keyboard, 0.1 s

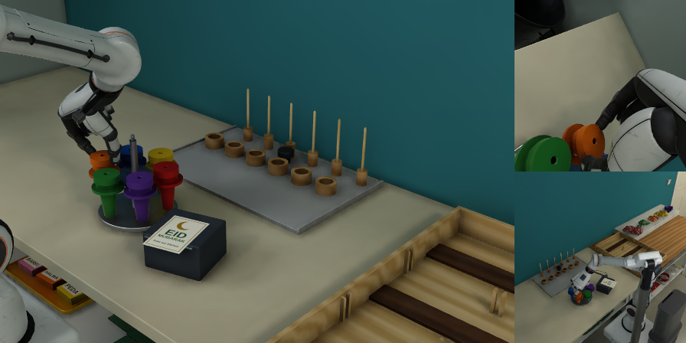R -322 643 1397, 20 94 29, -83 0 56, 28, tips 21 32 176, 22 98 178, 9 64 89, -14 61 79, -31 59 72. Base. Camera 779, 0 44 90, 100 0 0

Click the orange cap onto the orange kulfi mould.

> f3 w1 x15
